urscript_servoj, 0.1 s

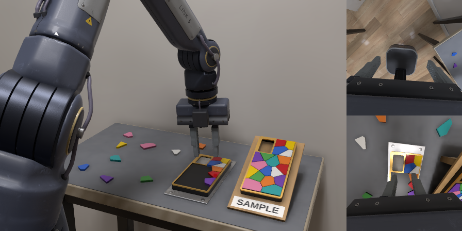R joints 21 27 -46 103 11 34 -33, 272 -569 55, 0 -10 -99, -57 -82 8, 33. L joints -39 35 -5 82 -14 75 39, 446 -7 251, 0 0 -100, 0 -100 0, 110. Torso joints 505. Base. Camera -485 -191 437, 88 -35 -33, -37 -93 0
servoj([0.3677, 0.4737, -0.8010, 1.8030, 0.1980, 0.6004, -0.5738]) # right
rq_move(178) # right
servoj([-0.6723, 0.6068, -0.0893, 1.4382, -0.2465, 1.3072, 0.6833]) # left
rq_move(0) # left
set_torso([0.505])
set_base([0.000, 0.000, 0.0000])

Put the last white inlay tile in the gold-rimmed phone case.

servoj([0.3470, 0.5424, -0.7269, 1.6765, 0.1782, 0.7076, -0.6813]) # right
rq_move(174) # right
servoj([-0.6727, 0.6067, -0.0892, 1.4375, -0.2463, 1.3082, 0.6835]) # left
set_base([0.000, 0.000, -0.0002])
